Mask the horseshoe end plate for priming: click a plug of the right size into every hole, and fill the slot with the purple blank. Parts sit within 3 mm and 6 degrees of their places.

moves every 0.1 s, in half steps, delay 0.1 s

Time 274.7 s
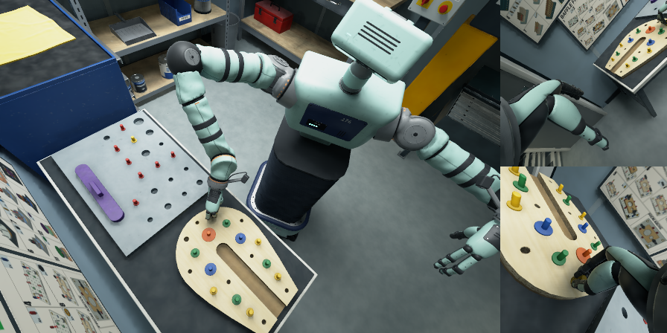C557 R493687320502600497466498406004t513529605i518544606m503547605e469590385 L627618278500600500571500571081t513510603i518411604m503410605e696620316

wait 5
Rt499506498m500495498
Rt500503499i500499499m500498499
Rt500499500i500501500m500501500
Rt500499500
Rt500498500i500502500m500502500
Rt500498500i500503500m500502500
Rt500496500i500505500m500505500
Rt500491500i500514500m500510500
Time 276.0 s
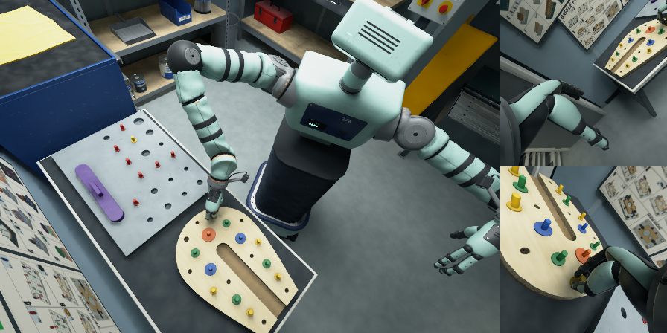C557 R493687320502600497466498406008t513526605i518546605m503549605e469590385 L627618278500600500571500571081t513510603i518411604m503410605e696621316

Rt500493500m500510500
hold
Rt499499500
Ri499501500
hold
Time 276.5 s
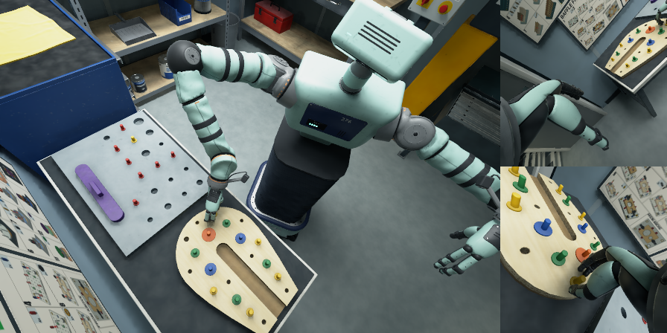C557 R493687320502600497466498406028t513519605i518560605m503560605e469590385 L627618278500600500571500571081t513510603i518411604m503410605e696621316

hold
R498488501
R498478501
R500468503
R498460504
R487456513498502501500
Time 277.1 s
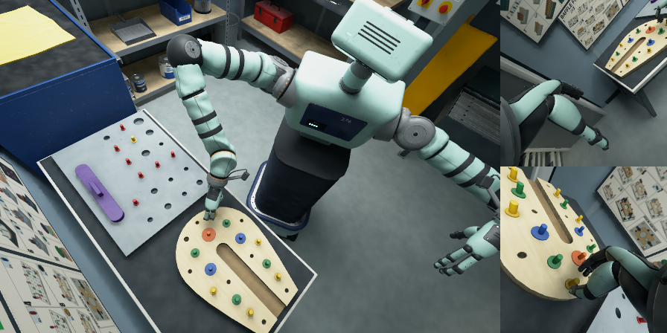C557 R493681320502600497466498406028t512519605i517560605m503560605e469586388 L627618278500600500571500571081t513510603i518411604m503410605e696621316

R473456527500506500500
R453466544500510500500
R435478556501512502500
R426488561503514500500
R424494562503514500500
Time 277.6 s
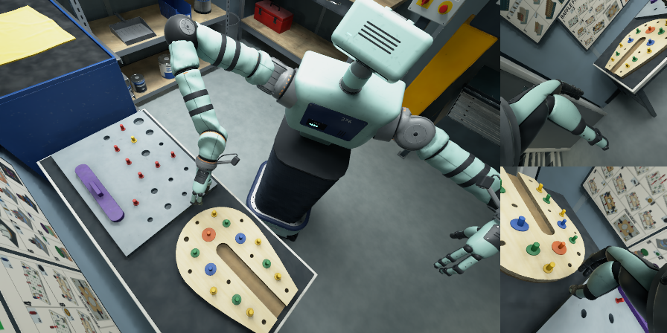C557 R479673332502600497458498409028t512519605i517560605m503560605e463586410 L627618278500600500571500571081t513510603i518411604m503410605e696621316

R426498561501514502500e480546597
R428498564501516502500e487558600
R427496565501516502500e497564599
R427498565503516500500e509560589
R425500564503516500500
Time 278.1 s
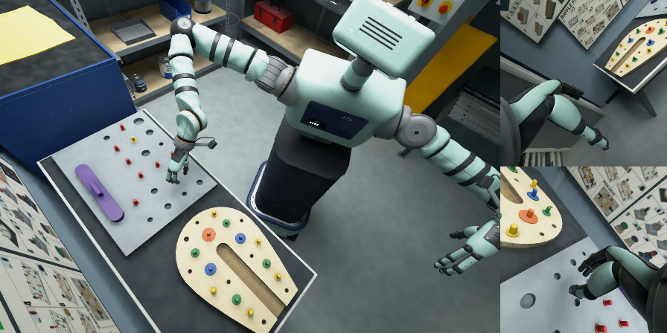C557 R460673347502600497447498415028t512519605i517560605m503560605e460600434 L627618279500600500571500571081t513510603i518411604m503410605e696620316

R423500561501516502500
R423494561501516502500
R422494566501514502500
R424494568501514502500
R425496567501516502500
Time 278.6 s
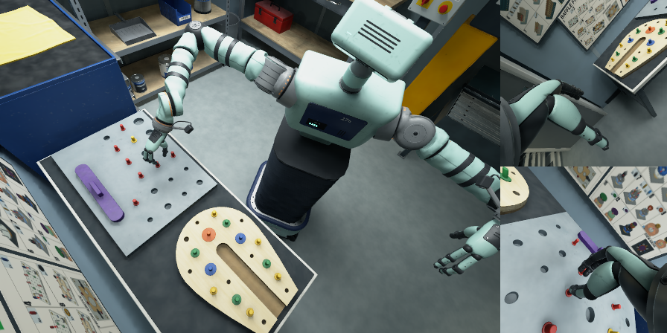C557 R439673365501600498435499424028t512519605i517560605m503560605e467611453 L627618279500600500571500571081t513510603i518411604m503410605e696621316

R427498563503516500500
R429500561503516500500
R429502561502516503500
R429504561502516503500e505500506
R434508555501514502500e500498500
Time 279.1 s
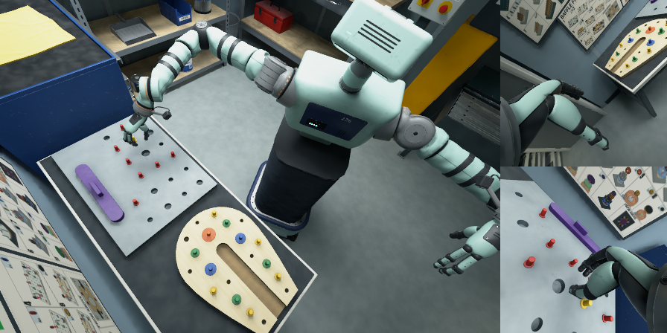C557 R418674382501600500424500434028t512519605i517560605m503560605e471614460 L627618278500600500571500571081t513510603i518411604m503410605e696621316

R443512547501512502500
R457520539501508502500
R472526529501506502500
R485524517
R496518508
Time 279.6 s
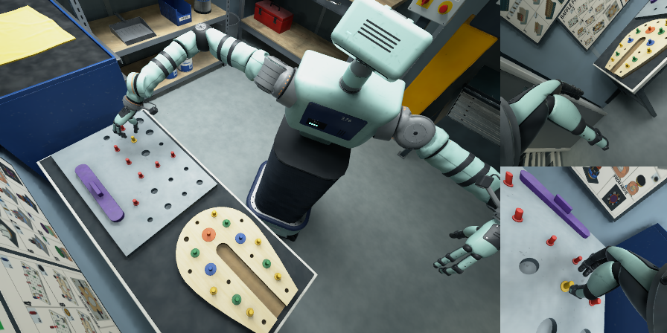C557 R406680393501600500419501441028t512519605i517560605m503560605e471616460 L627618279500600500571500571081t513510603i518411604m503410605e696621316

R502508503
R503500500
hold
hold
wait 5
R501502502
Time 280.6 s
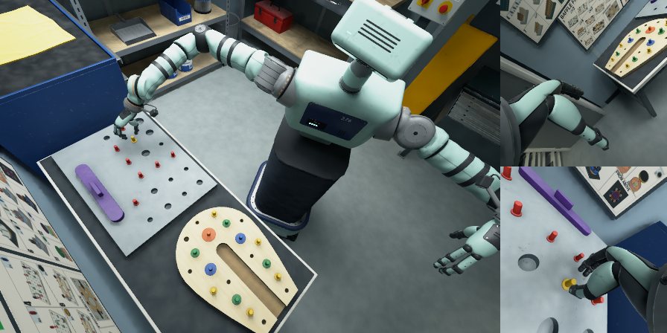C557 R405682393500600500419500441028t512519605i517560605m503560605e471617460 L627618279500600500571500571081t513510603i518411604m503410605e696621316

R504508502
R504510502
R501512502
R501512502
R502512503
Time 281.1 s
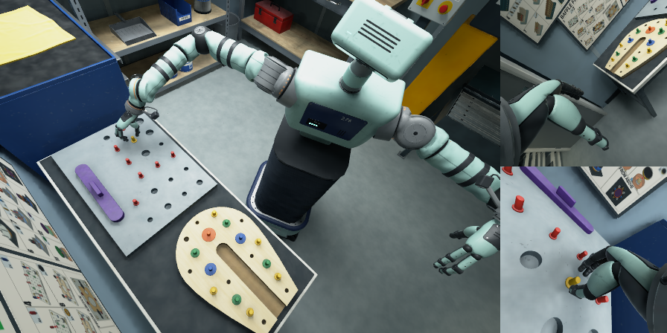C557 R406686393500600500419500441028t512519605i517560605m503560605e471619460 L627618279500600500571500571081t513510603i518411604m503410605e696621316

R502508503
R501504502
hold
hold
Rt500504500i500497500m500497500
Rt500506500i500494500m500495500
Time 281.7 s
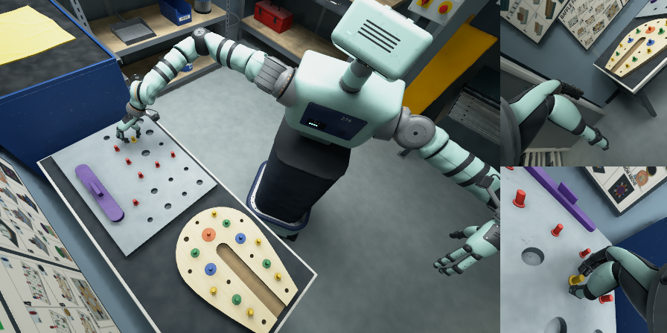C557 R406688393500600500419500441028t512519605i517560605m503560605e470620459 L627618278500600500571500571081t513510603i518411604m503410605e696621316

Rt500506500m500495500
Rt500505500i500494500m500495500
Rt500505500i500494500m500495500
Rt500505500i500494500m500495500
Rt500505500i500494500m500495500
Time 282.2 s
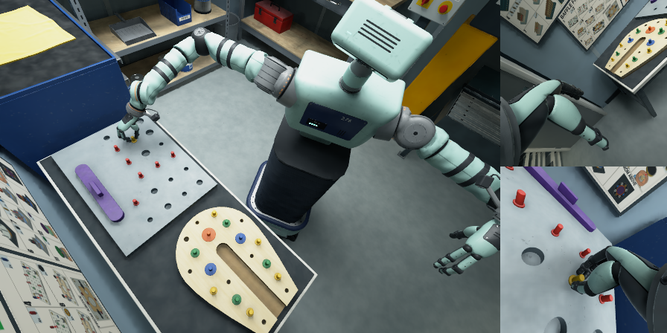C557 R406688393500600500419500441012t513527605i517551606m503552605e470620459 L627618278500600500571500571081t513510603i518411604m503410605e696621316

Ri500494500m500495500
Rt500500499i500499500m500495500
Rm500494500
Rt500504499i500496499m500498500
Rt501508498i500492498m500500499
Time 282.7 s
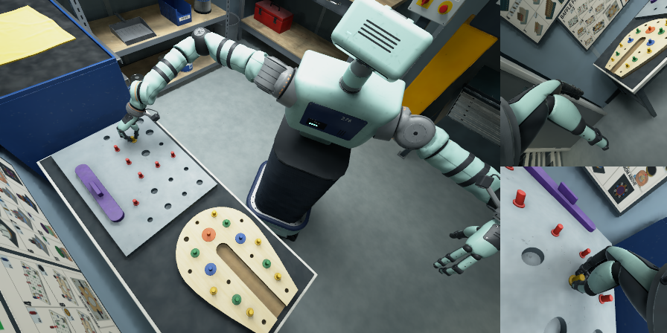C557 R406688393500600500419500441007t512527605i518549606m503545606e470620459 L627618278500600500571500571081t513510603i518411604m503410605e696621316

Rt501510498
Rt501509498m500500499
Rm500499499e506534508
Re516570510
Ri499492497e518582504
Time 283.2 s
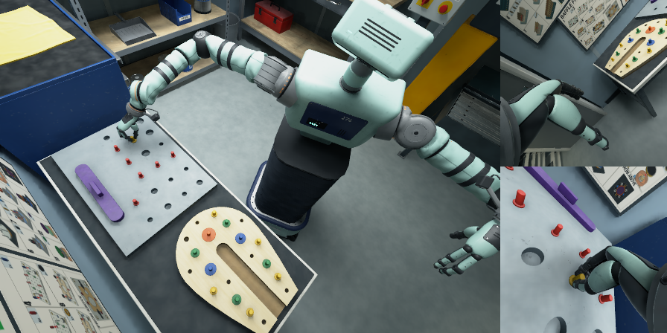C557 R406688393500600500419500441004t512530605i518548606m503546605e471623460 L627618278500600500571500571081t513510603i518411604m503410605e696621316

Re520584497
R501494502t502509498e515562493
R502488503e506526495
R501482502t503509497
R500480500i499492497
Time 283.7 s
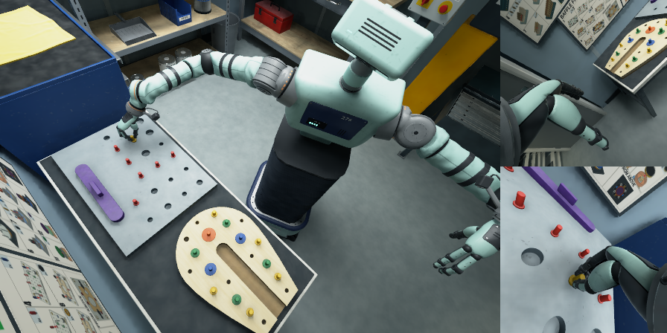C557 R406686393500600500419500441004t512530605i518547606m503545605e475640460 L627618278500600500571500571081t513510603i518411604m503410605e696621316

R501478502t503509497
R503472500i499491497
R505462496
R508450491500498500500
R520448477500496500500
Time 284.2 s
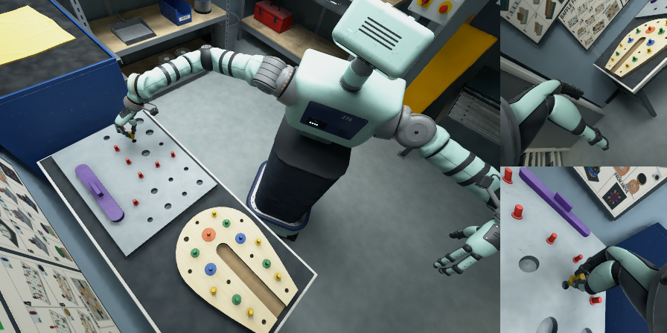C557 R406679393500600500419500441004t512530605i518548606m503545604e475636461 L627618278500600500571500571081t513510603i518411604m503410605e696621316

R537456456500492500500
R547470440500490500500
R554484430499488498500
R556492425499486498500
R557494424500486500500
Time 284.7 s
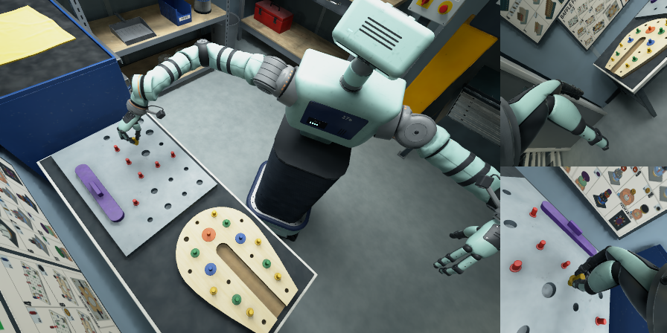C557 R417671377500600501425501434004t512530605i519547606m503545604e471630458 L627618278500600500571500571081t513510603i518411604m503410605e696621316

R559496423500486500500
R557500420499486498500
R557500417499486498500
R557498417497486500500
R555496418497486500500
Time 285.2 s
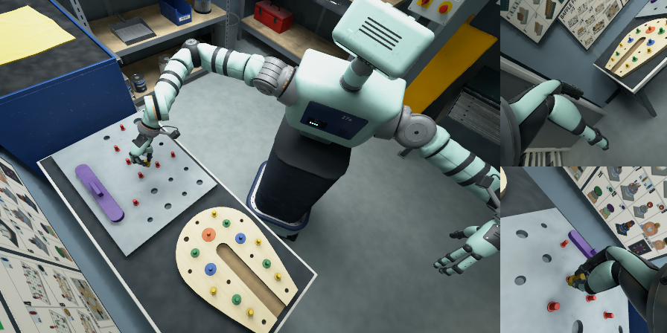C557 R434672352500600501435501424004t512530605i518547606m503545604e462623443 L627618278500600500571500571081t513510603i518411604m503410605e696620316

R553494422499486498500e475478433
R555490424499486498500e480494432
R558490421497486500500e483516430
R561490422497486500500e487538426
R563494422499486498500e492556422
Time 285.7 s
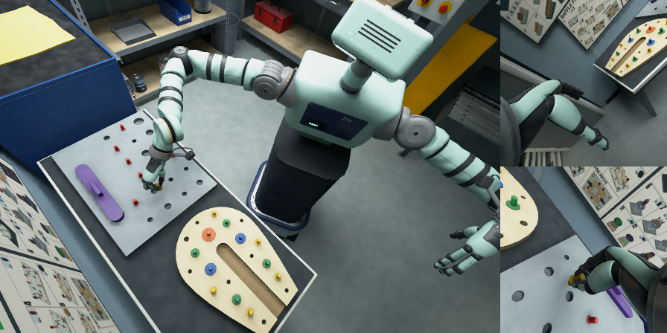C557 R450671330500600501445501416004t512530605i518547606m503545604e456623424 L627618278500600500571500571081t513510603i518411604m503410605e696620316

R563498422499484498500e500562416
R559502420497484500500t503510497i499491496e506560414
R555502421497486500500
R555504424500486500500
R551506432500488500500
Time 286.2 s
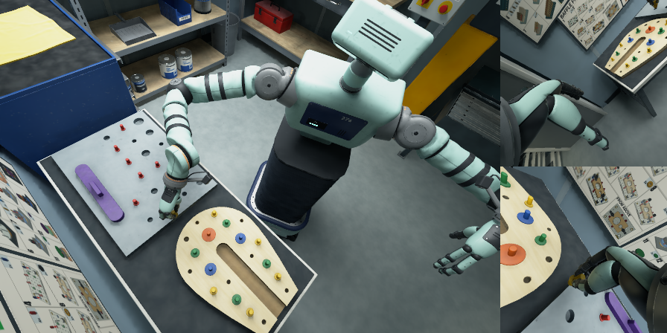C557 R464672310500600501456501410003t512530605i519547606m503545604e457635406 L627618278500600500571500571081t513510603i518411604m503410605e696621316

R542518444497490500500
R529528462497492500500
R514534482
R502532493
R499524498
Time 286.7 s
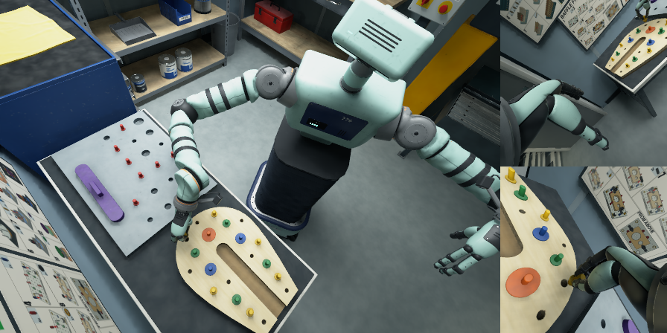C557 R472679298500600501462501407003t512530605i519547606m503545604e462644392 L627618278500600500571500571081t513510603i518411604m503410605e696620316

R498512501
R500504503
hold
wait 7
R501498502
R503500500
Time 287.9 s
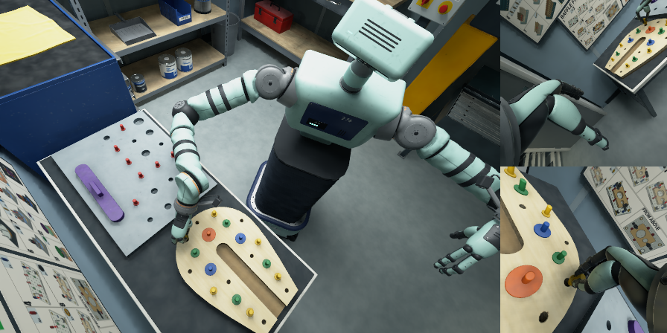C557 R472682298500600500462500407003t513530605i519547606m503545604e462646392 L627618278500600500571500571081t513510603i518411604m503410605e696620316

R504502502
R504504502
R501506502
R500510500t504510497i498492497
R500510500
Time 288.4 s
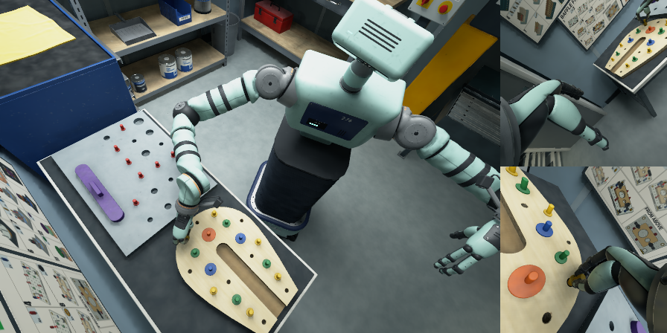C557 R472684298500600500462501407003t513530605i519547606m503545604e463647392 L627618278500600500571500571081t513510603i518411604m503410605e696620316

R501508502
R501506502
R500504503
hold
Rt501510497
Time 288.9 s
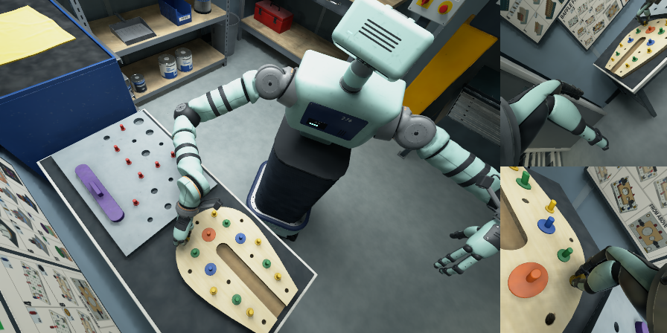C557 R472687298500600500462500407003t515530605i517547606m503545604e464648392 L627618278500600500571500571081t513510603i518411604m503410605e696620316

Rt500509497
R501498502t500507498i500493498m501500500
hold
hold
Rm500499500
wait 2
R501502502t499508498
R501506502
R501508502t499509497i499493497
